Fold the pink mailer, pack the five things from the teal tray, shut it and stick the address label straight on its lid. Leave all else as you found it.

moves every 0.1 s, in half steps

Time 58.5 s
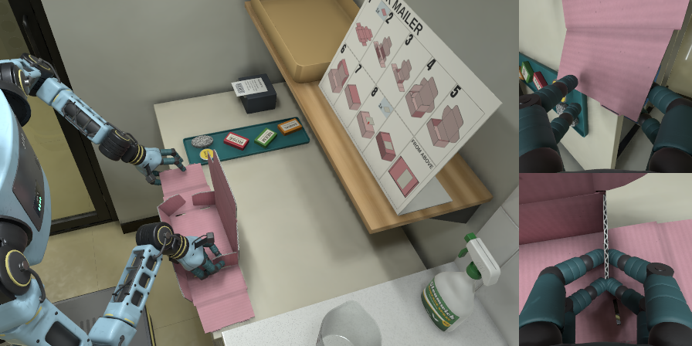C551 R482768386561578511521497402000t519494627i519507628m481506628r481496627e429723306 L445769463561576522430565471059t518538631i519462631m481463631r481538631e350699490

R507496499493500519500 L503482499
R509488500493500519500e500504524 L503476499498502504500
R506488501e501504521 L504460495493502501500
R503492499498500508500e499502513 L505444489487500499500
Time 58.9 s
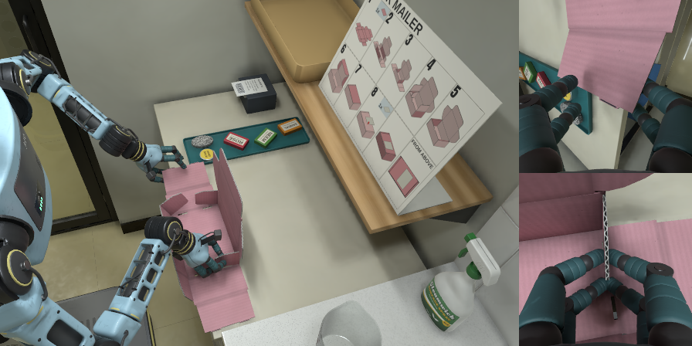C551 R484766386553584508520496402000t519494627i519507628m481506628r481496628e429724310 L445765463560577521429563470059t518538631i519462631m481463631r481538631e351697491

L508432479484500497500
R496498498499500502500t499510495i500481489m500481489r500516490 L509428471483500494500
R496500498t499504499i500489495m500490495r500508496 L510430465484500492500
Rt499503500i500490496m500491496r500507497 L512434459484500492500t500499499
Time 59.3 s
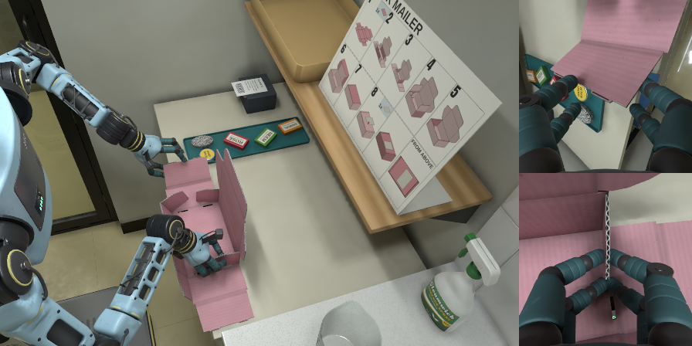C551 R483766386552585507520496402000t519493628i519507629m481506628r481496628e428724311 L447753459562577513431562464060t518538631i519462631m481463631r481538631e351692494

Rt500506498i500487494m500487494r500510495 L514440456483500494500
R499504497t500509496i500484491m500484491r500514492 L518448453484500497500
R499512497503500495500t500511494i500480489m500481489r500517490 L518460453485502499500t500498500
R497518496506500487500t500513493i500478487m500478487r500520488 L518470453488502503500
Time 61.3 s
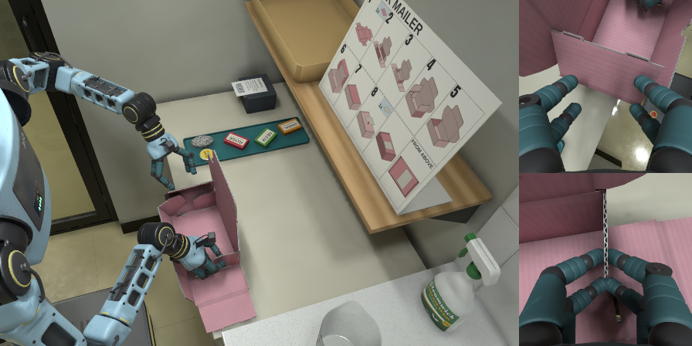C551 R483768386561578511521497402000t519494628i519506629m481506628r481496628e424725308 L455745438544580458428504431060t519538631i519462631m481462631r481538631e360699492

L510526469436504532500
L509524471448512522500
L505518471463518509500
L499510469476520500500t500500499
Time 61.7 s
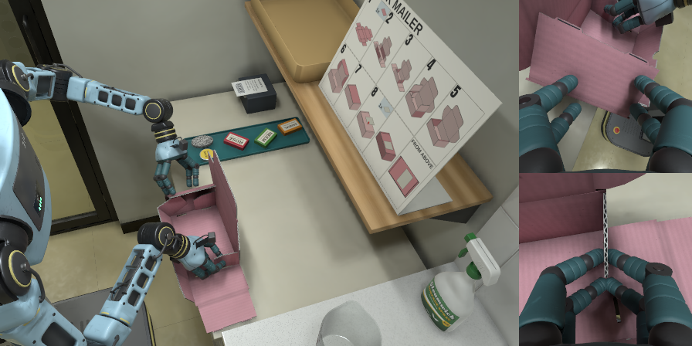C551 R483768386561579511521497402000t519494628i519506629m481506628r481496628e424725308 L456749433530567432426472439060t519539631i519462631m481462631r481537631e365705487

L490506464487518494500t500509500i500491500m500491500r500510500
L481504460497512488500i500491500
L468506460507506481500t500507500i500491500r500508500
L453510460514502476500i500494500m500495500
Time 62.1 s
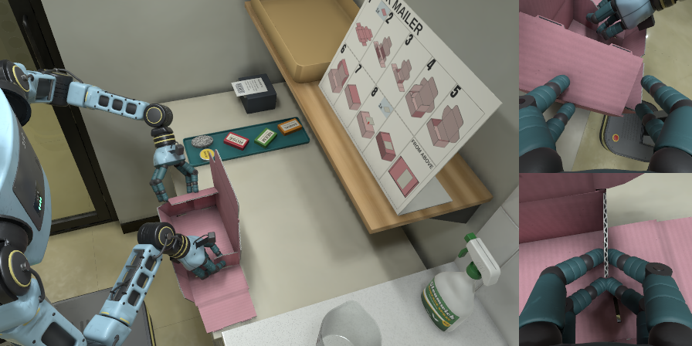C551 R483768386561579511521497402000t519494628i519506629m481506628r481496628e424725308 L453749428529562427420475446079t519547631i519452630m481453631r481545631e364707486

L449514463522496468500
L458520467529490458500i500502501
L473522472532482451500i500505501m500502500
L488524474535478444500i500506501m500503500e428512470
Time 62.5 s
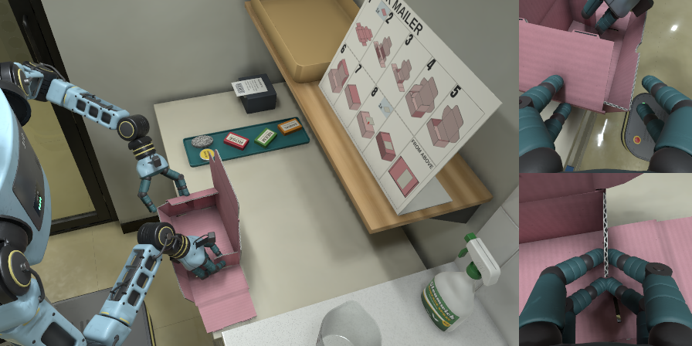C551 R483768386561578511521497402000t519494628i519506629m481506628r481496628e424725308 L447753423547564440420502439084t519547631i519447630m481450631r481547631e352703487

L503522479534476447500i500507501m500503500
L517518484529476458500i500508501m500504500
L528512491522476468500i500509501
L537510496517478477500i500509501
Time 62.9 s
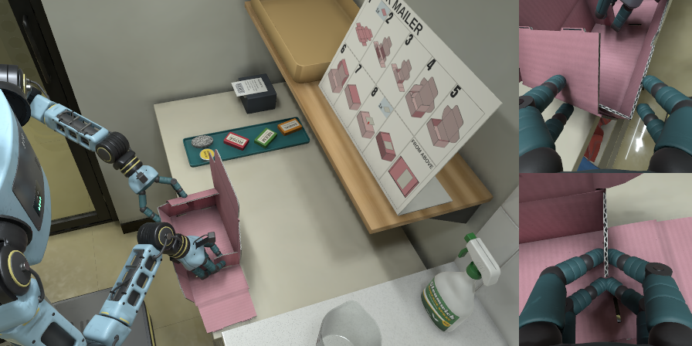C551 R483768386561578511521497402000t519494628i519506629m481506628r481496628e424725308 L449756422571557458434532432080t519547631i519451631m481454631r481547631e342711477

L536508499514482484500i500508501
L525506499t500499500
L514504498
L510502498503498499500t500498501i500502501
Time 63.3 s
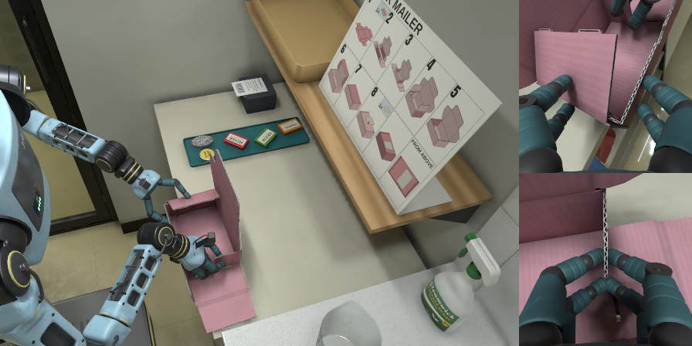C551 R483768386561578511521497402000t519493628i519506629m481506628r481496628e424725308 L453757422577554467442540429074t519547631i519457631m481454631r481547631e340716468

Li500501501m500500501
Li500500501
L505502498i500499501
Li500499500
Li500499500
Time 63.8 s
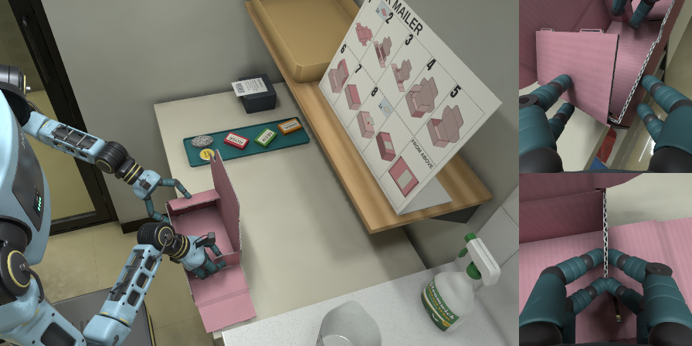C551 R483768386561578511521497402000t519493628i519506629m481506628r481496628e424725308 L453757422578554468442541429075t519547632i519455632m481454632r481547631e340717467

L511500501i500499500m500499500
L516502503504502502500i500499500
L519502507510504507500t499499500i500499500
L519504507516508514500i500501500m500501500r500498500
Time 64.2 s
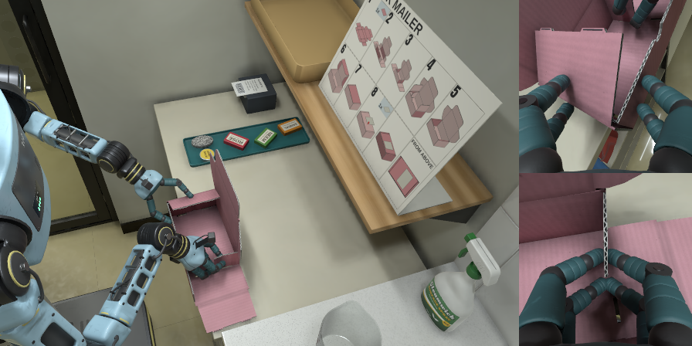C551 R483768386561578511521497402000t519494628i519506629m481506628r481496628e424725308 L455758423577556468441542430077t519547632i519453631m481453631r481547631e341717468

L517504506526510525500t500497500i500508500m500507500r500492500
L514506504535514534500t500495500i500511500m500509500r500489500
L513510506540516541500
L512514508541516548500i500508500m500506500
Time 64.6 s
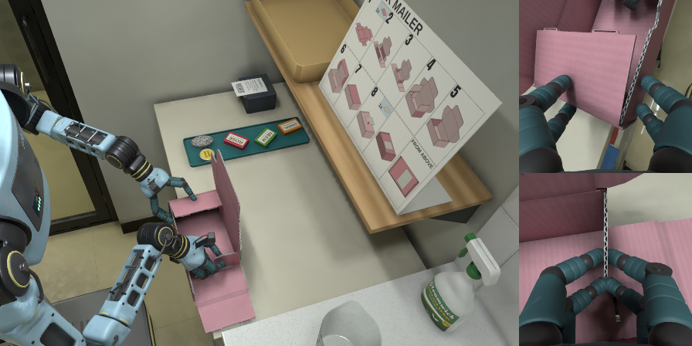C551 R483768386561578511521497402000t520494628i519506629m481506628r481496628e424725308 L456759424564572474430542442073t518545631i519456631m481457631r481545631e351719470

L511518510542516555500t500498500i500504500m500502500r500495500
L512524508542516562500t501500500i500502501m500499500r500498500
L511534510538514564500t500498500i500507501m500503500r500496500
L511542510536510565500i500511502m500502500r500497500
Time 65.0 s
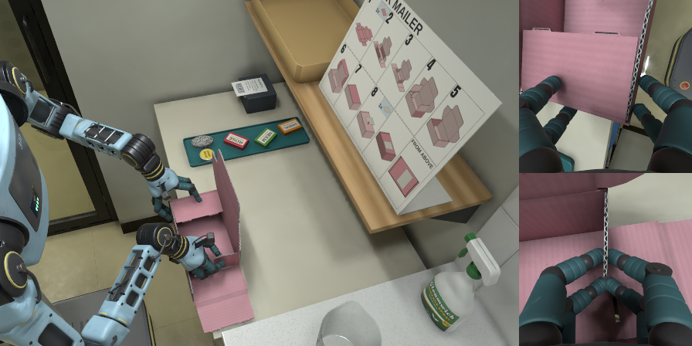C551 R483768386562578511520498402000t520494629i519506629m481505628r481496628e424725308 L456760425540591490416532457085t519543631i519442627m481458631r481542631e369721468

R498520499499500502500 L510548511532506564500t500503500i500513504m500495500r500506500
L509554513530502563500i500520507m500493500r500507500
R507506503 L509504504500500504500i500525508r500508500
L510502502500500504500i500529508m500493500r500503500
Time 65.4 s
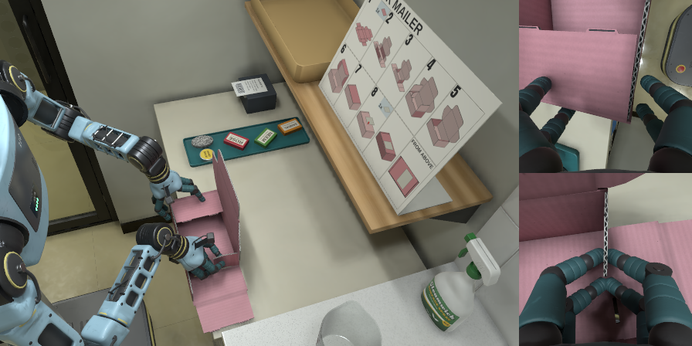C551 R483768386561578511520498402000t520494629i519506629m481505628r481496628e424726308 L456760426534594497413530461092t519546631i519437626m481455631r481547631e374722467

R508506502500500500500 Li500531507
Li500530505r500499500
L501512498i500531503m500498499
R504506500 L501514498497500507500i500532502
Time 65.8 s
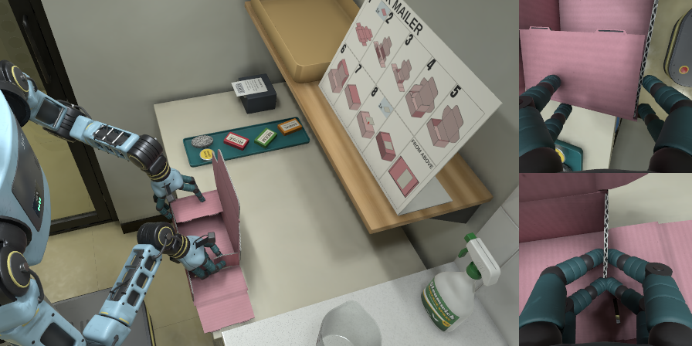C551 R483768386561578511520498402000t519494629i519506629m481506628r481496628e424726308 L457759426535593497414531461087t519547631i519444631m481451631r481548631e374721467

L500514500489500499500i500533501m500500499
R504504500499500502500 L498512499482500491500i500535500m500502500
R504500500499500506500 L497510501476500486500i500536499m500503500r500498500
R504498500498500510500 L496506503475500484500i500535498
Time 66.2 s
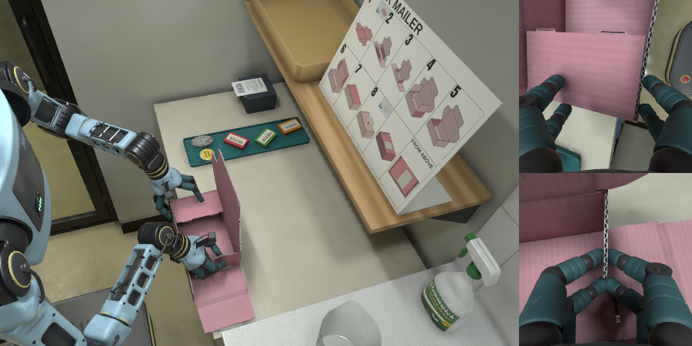C551 R483768386561579511520498402000t519494629i519506629m481506628r481496628e424726308 L457758426542590489416534458082t519548631i519450632m481451631r481549631e369721469

R504494500497498512500 L496504503475500484500i500533498m500503501
R504492502498498510500 L496504503480498486500t499498499i500529497r500496500
R502492501497500507500 L497504501486498491500
R500496500498500504500t500513493i500477486m500477486r500521487 Lt499497500i500519497r500494501
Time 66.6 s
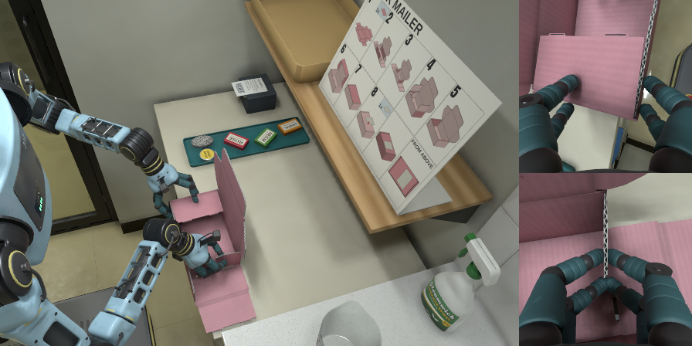C551 R484767386556582509521497402000t519494629i519506629m481506628r481496628e426725310 L457758426550584478419536453067t518548630i519464632m481454631r481549630e361719472

Rt500508496i500485492m500485492r500513493 Lt500497500i500515498
Rt500504498i500490495m500490495r500508496 Li500512499r500493501
Li500509499m500499500
Lt501497501i500507500r500493501
Rt500506498m500489495r500510496 Li500505500
Lt501497501i500503500r500493501
R499502497 Li500501500
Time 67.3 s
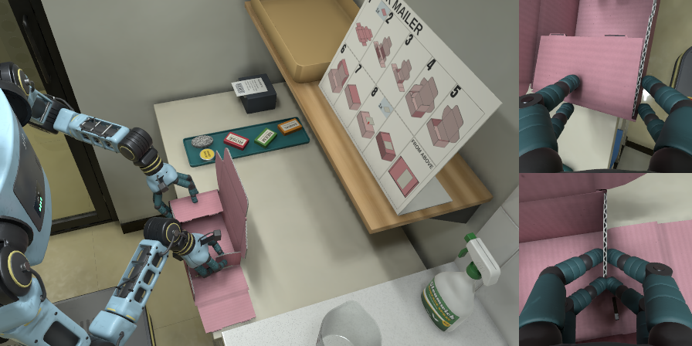C551 R484766386555583509521497402000t519492629i519507629m481507629r481495629e426725310 L457758426551583477419536453066t519546631i519464632m481453631r481547631e360719472

Li500499500
Rt500507497i499489495m500488495r500510495 Li500498500r500494500
L502504501t500499500i500497500
Li500496500m500501500r500496500
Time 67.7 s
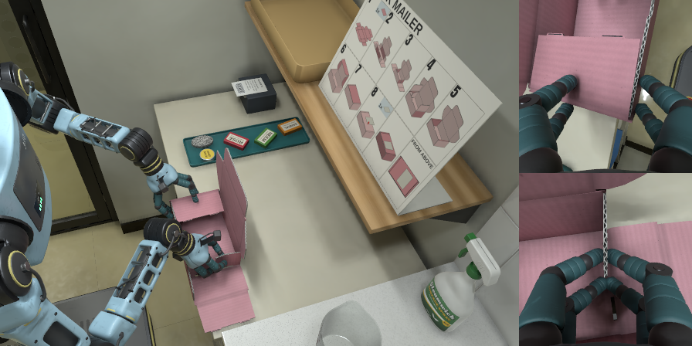C551 R484766386555583509521497402000t519493629i519507629m481507629r481495629e426725310 L457758426550583477419536453067t519545631i519461631m481453631r481544631e360719472

Lt500501500i500495500
Lt500502500i500495500r500499500
Li500495500m500501499
Li500495500r500501500
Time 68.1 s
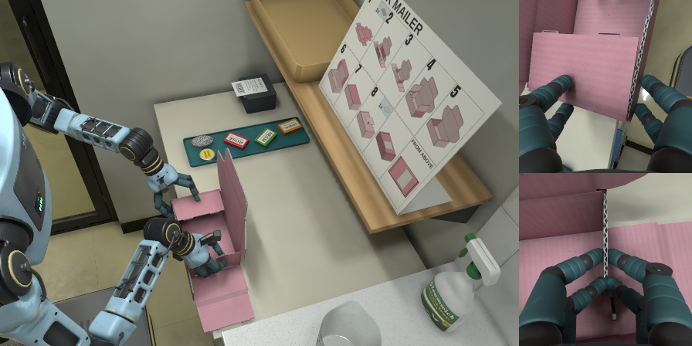C551 R484766386555583509521497402000t519493629i519507629m481507630r481495629e426725310 L457758426550583477419536453074t519546631i519456631m481453631r481543631e360719472

hold
Li500497500r500502500
hold
Lm500500501r500502500
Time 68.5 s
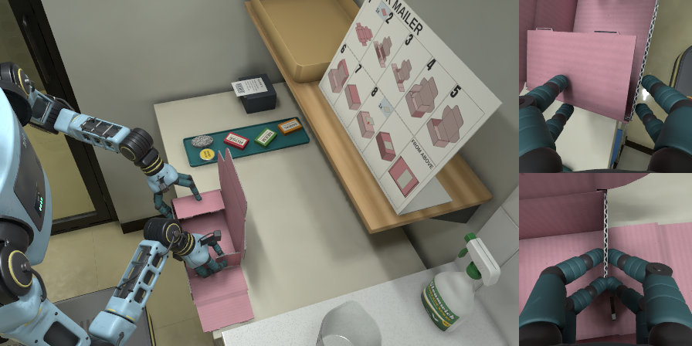C551 R484766386555583509521497402000t519493629i519507629m481507630r481495629e426725310 L457758426550583477419536453078t519546631i519452631m481453630r481545631e360719472

Li500500501
L500502500502500501500
L502506501506502507500t499500500i500501501
Ri499488495m500488494 L502510501509504513500
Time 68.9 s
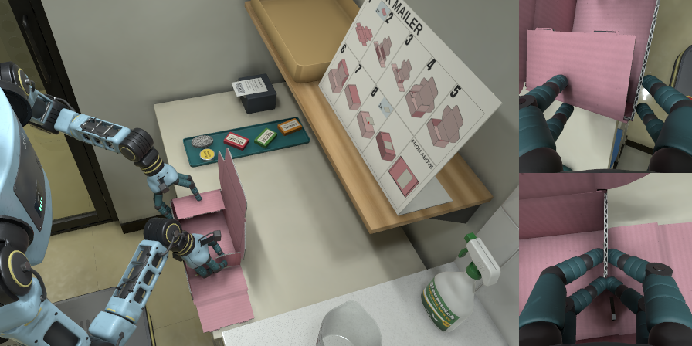C551 R484766386555583509521497402000t519493629i519507629m481507630r481495629e426725310 L457759426549584478419535454079t519547631i519451631m481453631r481546631e361719471

L504512502512504517500i500502500
Ri499488494 L504514502514504518500i500503500
Ri499488494 L504514502514504518500
L502510501509504513500i500504500
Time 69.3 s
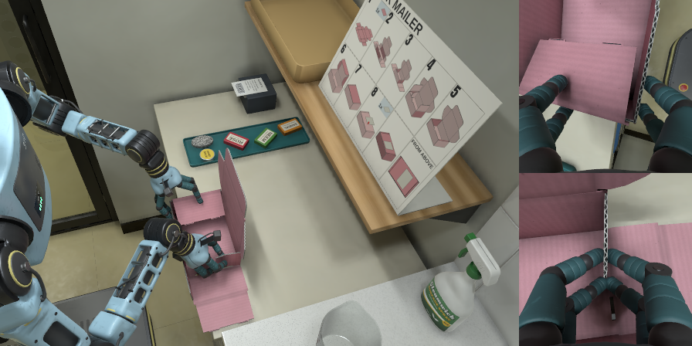C551 R484766386555583509521497402000t519493629i519507630m481506630r481495629e426725310 L457761426541589482415531458080t518547631i519451631m481453631r481546631e367720470

Ri499488494
Ri499488494 Li500505501
Ri499488494 Li500506501
Ri499488494 Lm500501499
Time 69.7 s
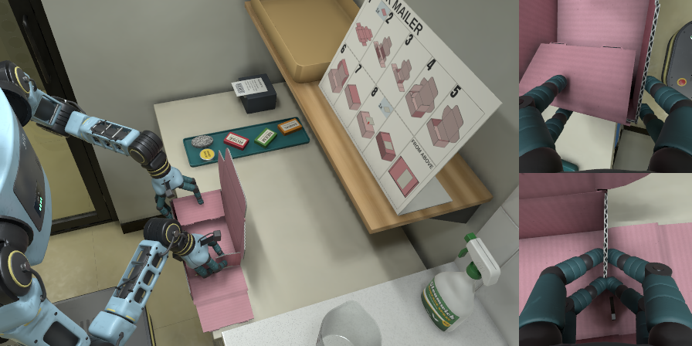C551 R484767386555583509521497402000t519493629i519507630m481506630r481495629e426725310 L457761426539591484413530460080t518547631i519450630m481453631r481546631e368720470

Ri499488494 Li500507501
Ri499488494 L502510501506500511500i500508501
Ri499488494 L502514501514502522500m500501500
Ri499488494 L504520502520502532500i500509501
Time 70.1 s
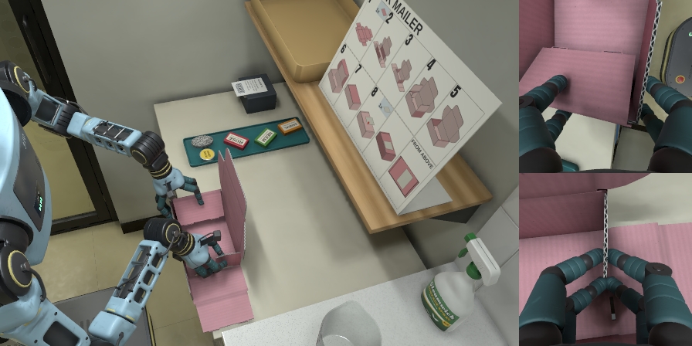C551 R484767386555583509521497402000t519493629i519507630m481506630r481495629e426725310 L457762426535593486412527461079t518547631i519451631m481453630r481546631e371721469

Ri498488494 L503522504527502537500
Rt500508497i498486494m500486493r500512494 L503522504528502540500
Rt500510495i498483491m500483491r500515492 L502522505530502540500i500505501m500501501
Rt500513494i499480489m500480488r500518489 L502516505524502533500i500503501
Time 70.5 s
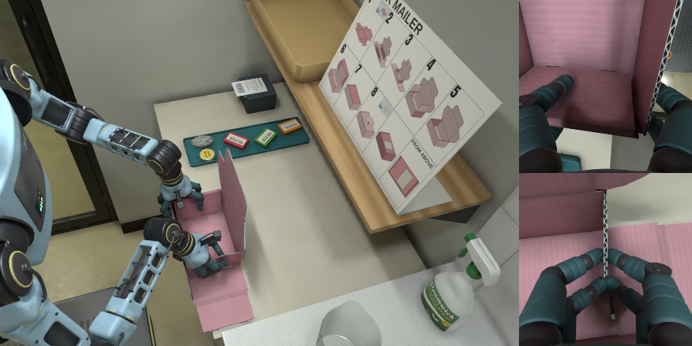C551 R484766386555583509521497402000t519493629i519507630m481506630r481495629e426725310 L457766427514599501407513466073t518547631i519458631m481454631r481546631e384721464

Rt500515492i499477486m500477486r500521487 L501508503i500501501
Rt500513494i498480488m500480488r500519489 Li500500501
Rt500506497i498488494m500488494r500510495 Li500499500
Rt500507497i498487493m500487493r500512494 Li500498500
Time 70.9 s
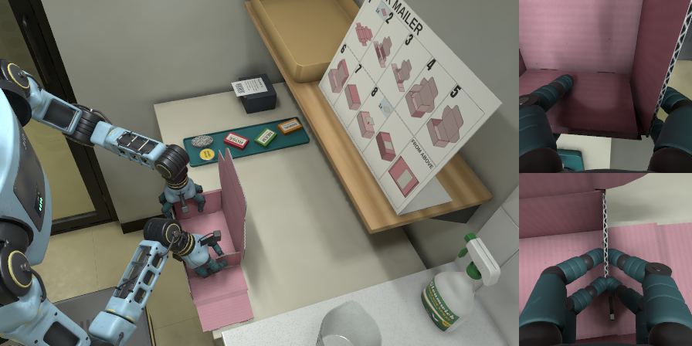C551 R484767386555583509521497402000t519493629i519507630m481506629r481495629e426725310 L457766428507600505406508467073t518547631i519458632m481454631r481546631e388720462

Ri498488494m500488494r500510495
Ri498487494r500511494 Li500497500
Ri498488494r500511495 Li500496500
R498506499502500496500i498488494 Li500495500
R497512496503500495500i498488494 L500508504505500504500
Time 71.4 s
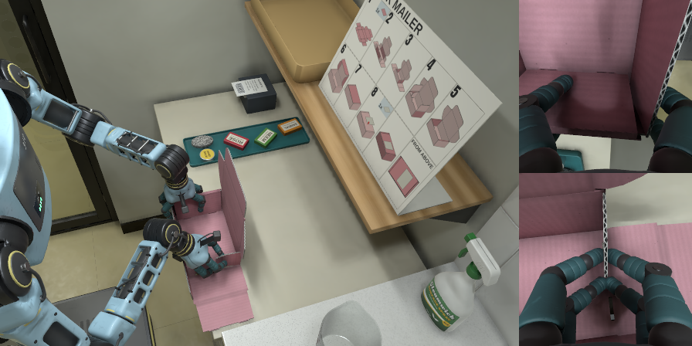C551 R484767386556582510521497402000t519493629i519507630m481506629r481495629e426725310 L457767428507600505406508467073t518547631i519457631m481454631r481546631e388720462

R495518496502500492500i498486493m500487493r500513493 L500506509510500507500i500494500m500500499
R495518496502500492500t499510495i498483491m500483491r500516491 L499506517515500509500i500493500
Rt499512494i498480489m500480489r500519489 L499506526524500511500i500493500
R499514497501500498500t499515492i498477486m500478486r500522486 L497504534527498513500i500493500
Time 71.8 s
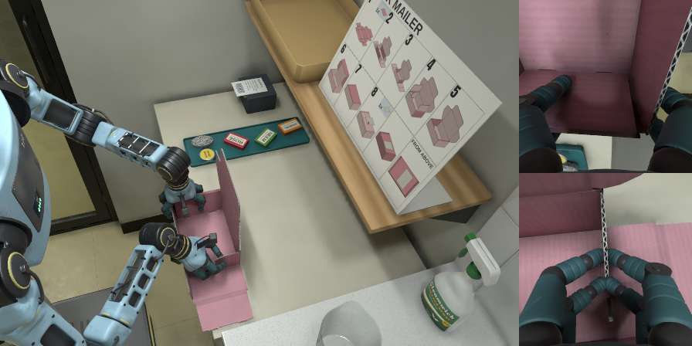C551 R483767385560579511521498402000t519493629i519507630m481505629r481495629e424725308 L457766429504599512405507469075t518547631i519456631m481454631r481546631e390720462

Rt500516491i498475484m500475484r500524484 L497506539529498514500i500492501m500499501
Rt500518490i500472481m500473482r500527482 L496506536525496512500m500499501
L497512530520496509500
L498520523i500495500
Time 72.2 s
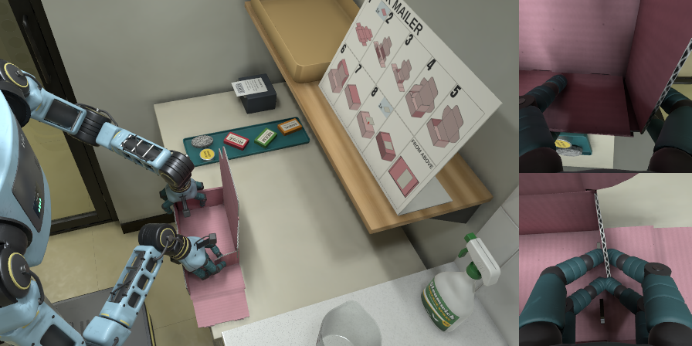C551 R483768386560579512521498402000t519493629i519506629m481505629r481495629e424726308 L456767433499597524404506471081t518547631i519450631m481452631r481546631e393718461

L498526519m500502500
L499528515501494503500i500499500
L503520504496494500500i500501501
L505510494489494499500i500503501
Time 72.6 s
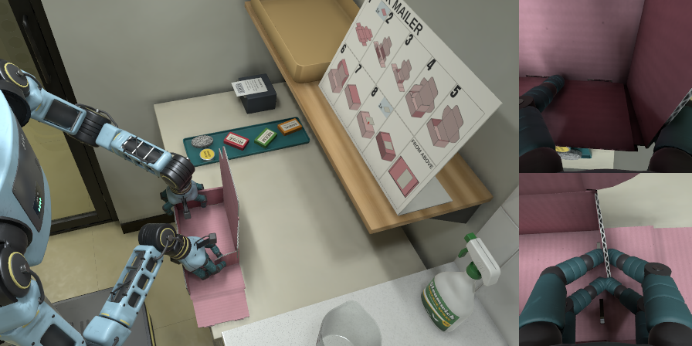C551 R483768386560579511521498402000t519493629i519506629m481505629r481495629e424726308 L456770434499597523405506471083t518547631i519448631m481453631r481546631e393719461

R503508499498502504500 L507504486483494499500t501500500i500504501m500501500
R503504499497502505500 L507500481478496496500i500505500
R505498498497500507500 L507498481478498496500i500505500
R505494498497500507500 L505496485479498497500i500503500
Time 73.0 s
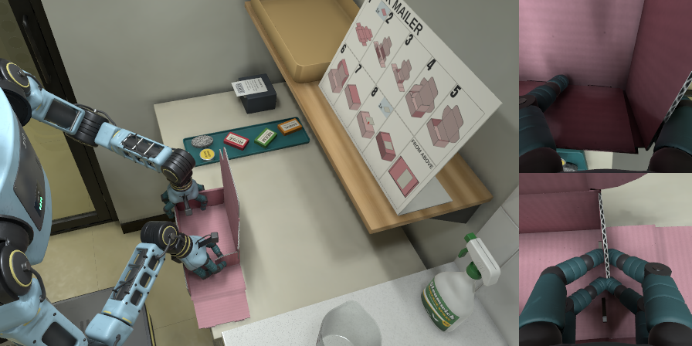C551 R484767386558581510521497402000t519494629i519506629m481505629r481495629e424726308 L458770431501599511405504468078t519547631i519453631m481453631r481546631e391719461

R503494499
R500494500
Rt500512494i500480488m500481488r500519489
Rt500506498i500488494m500489495r500511495
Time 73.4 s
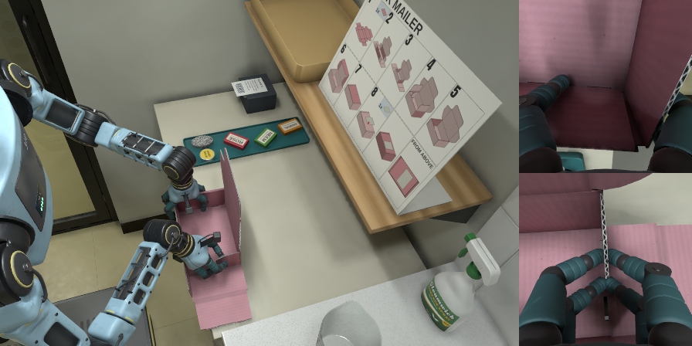C551 R484767385556582509521497402000t519493629i519506629m481505629r481495629e425725309 L458769430501600507406503467077t519547631i519454631m481454631r481546631e390720461

hold
Rr500511495
hold
hold
L496498498
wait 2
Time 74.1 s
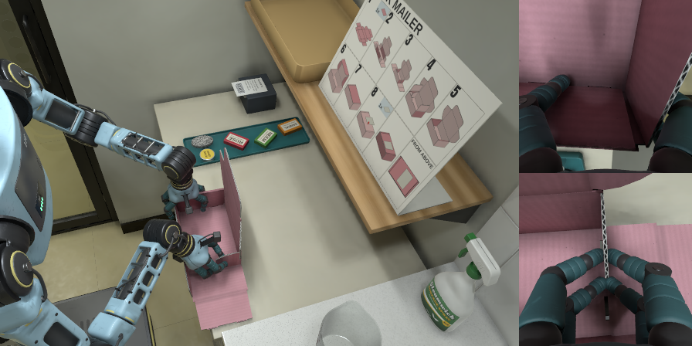C551 R484767386556582509521497402000t519493629i519507630m481506630r481494629e425725309 L458769430501600507406503467077t519547631i519454631m481454631r481546631e390720461

hold
L498482504497504492500
L497466505495506482500m500499500
L497454507496508476500
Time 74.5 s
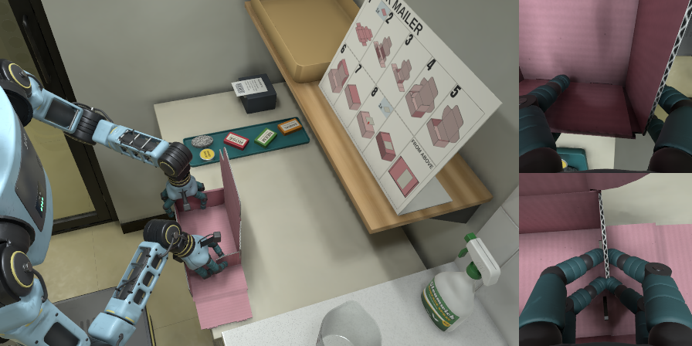C551 R484767385556582509521497402000t519493629i519507630m481506630r481494629e425725309 L458766431507600506405508469077t519547631i519454631m481454631r481546631e388720463

L495454506497508474500
L494454504500506471500
L495458502505502471500e469492528
L492464503504500473500
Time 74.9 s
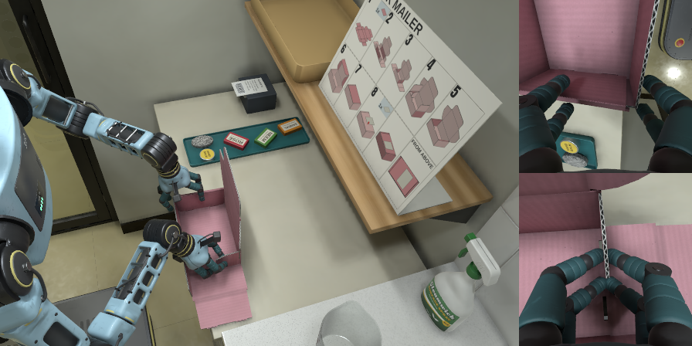C551 R484767386556582509521497402000t519493630i519507630m481506630r481494629e425725309 L458758431524597506407524472077t519547631i519454631m481453631r481546631e382719468

L491474509500500476500
L490486517494500484500
L490496522489500490500
L494506517487500494500
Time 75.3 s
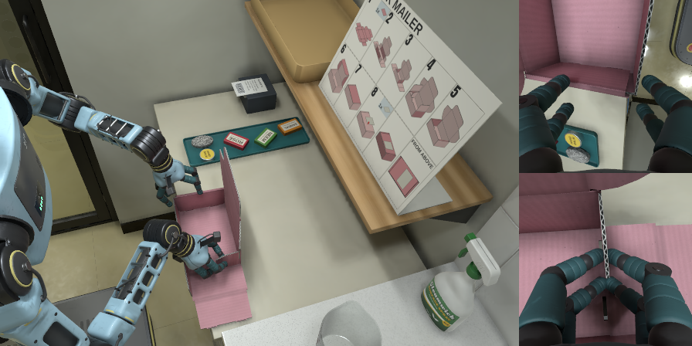C551 R484767386556582509521497402000t519493630i519507630m481506630r481494629e425725309 L457756434533594502410532471077t519547631i519454631m481453631r481546631e376717473

L499514511489500495500
L500520504491498491500
L502522501494498484500
L500522500498498481500
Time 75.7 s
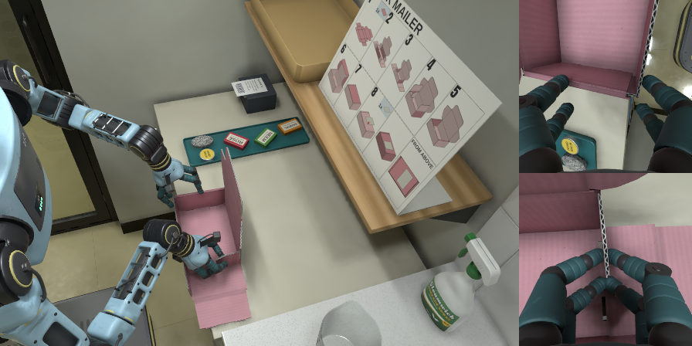C551 R484767385556582509521497402000t519493630i519507630m481506630r481494629e425725309 L457758435539592498412537469078t519547631i519453631m481453631r481546631e371717474

L501524498500498482500
L503526499502498486500
L502524501503498488500i500502500
L502520501i500504501
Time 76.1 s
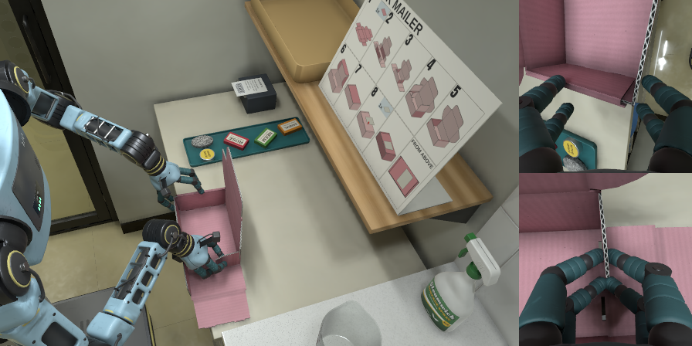C551 R484767385556582509521497402000t519493630i519507630m481506630r481494629e425725309 L458760435549587499417546469082t519547631i519449630m481453631r481546631e366717475

Li500506501
Li500507502
L501512503500498504500i500509502
Li500510502
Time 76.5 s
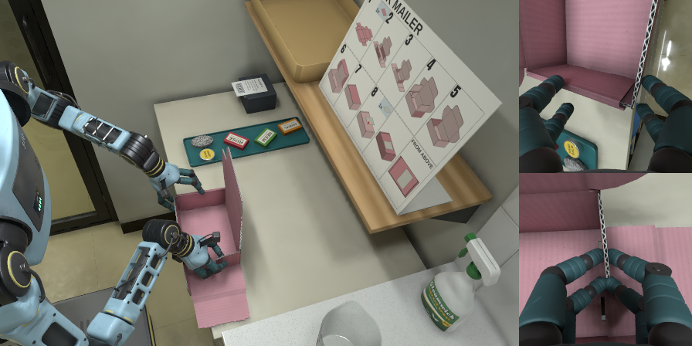C551 R484767385556582509521497402000t519493630i519507630m481506630r481494629e425725309 L458761434551586499418548469083t519547631i519448630m481453631r481546631e365717474

Li500512502
L501512503501498503500
L502516505502498496500i500514503
L502518505503498493500i500515503
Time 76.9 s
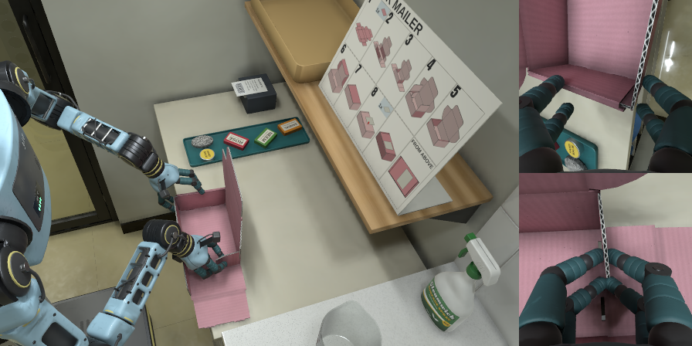C551 R484767385556582509521497402000t519493630i519507630m481506630r481494629e425725309 L458761434553585500420551469083t519547631i519448630m481453631r481546631e364717474

L501520507505500489500i500516503
L501520507504500491500t499499500i500516502
L501520507t499498500i500518502
Rt500508496i500488494 L501520507502498501500
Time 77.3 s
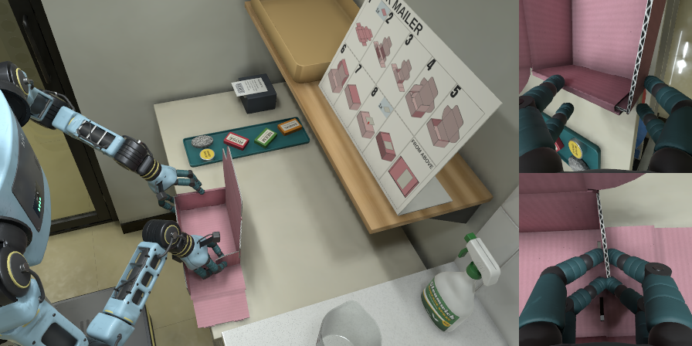C551 R484767385556582509521497402000t519493630i519507630m481506630r481494629e425725309 L459762435560580501423557471085t518549631i519448631m481453631r481546631e361717475

L501520507501498503500t500497500i500520501
L501520507i500521501
Lt500496500i500523501
Li500525501
Li500526501
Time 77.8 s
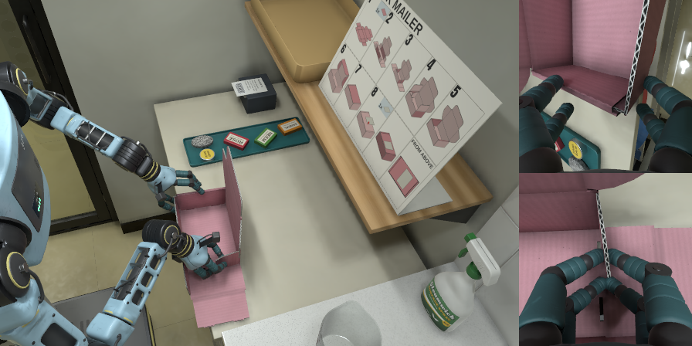C551 R484767385556582509521497402000t519493629i519507630m481506630r481494629e425725309 L458762435561579501424559471085t518548631i519447630m481453631r481546631e360717475

Lt500496501i500527500
Li500528500
L501514507500496509500t500495501i500530500
R502500501 L499498506500498518500i500531499
R503498499501500503500 L499480506501500527500i500532499
R503498499500500504500 L499468502502502534500i500532499
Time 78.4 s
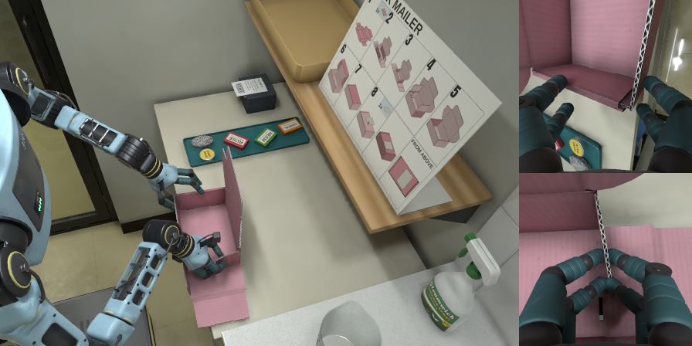C551 R484766385556582510521497402000t519493629i519507630m481506630r481494629e425725309 L458760435555584501420553472078t518548631i519454631m481453631r481546631e362717475

R502496496 L499464493503502537500t500494501i500530498
R499496497498500504500 L500470480505502536500
L502476468506502534500i500517498
L507480461507502532500t500500499i500494501
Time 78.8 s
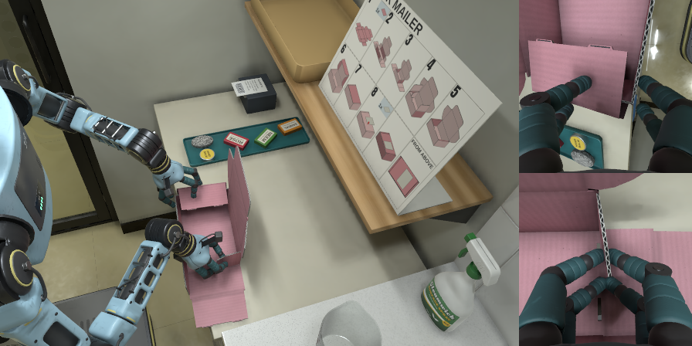C551 R484766385554584509521497402000t519493629i519507630m481506630r481494629e426725309 L458756432537593503411537474048t518542632i519478629m481453631r481546631e373718472

L506484463509502528500t500503499i500480502
L506496474506500520500i500477502
L504508486t500503500i500483500
L503514493500494504500
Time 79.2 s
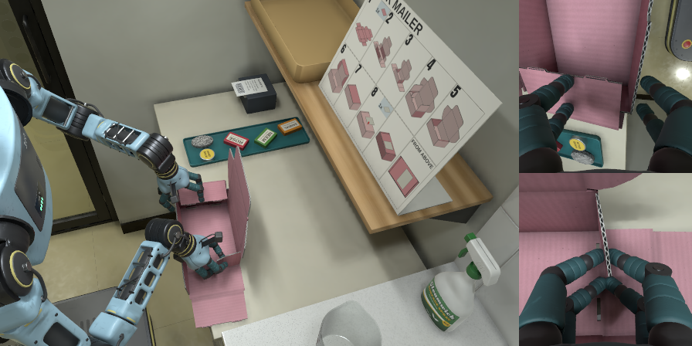C551 R484766385554584509521497402000t519493629i519507630m481506630r481494629e426725309 L459756428527596506407527475073t518546631i519457631m481453631r481546631e383719467

R498500499 L503514495500490500500i500494499
L504510491500484500500
L505508489500480500500i500497500
L507506490500476500500m500501500
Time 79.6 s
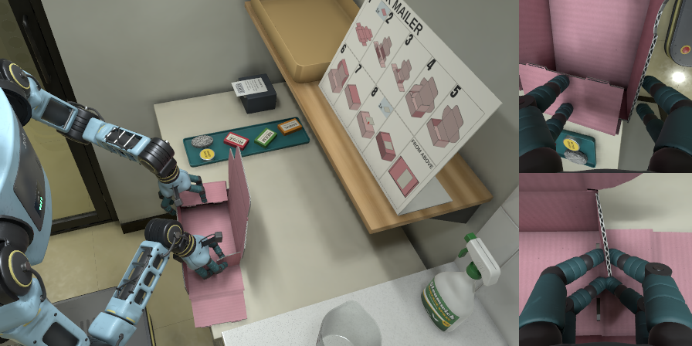C551 R484766385554584509521497402000t519493629i519507630m481506630r481494629e426725309 L460757427527596508410528466077t518546631i519453631m481452631r481546631e384720464

L507506490500476500500
L506510492499482502500
L504514495
L503516499499494502500
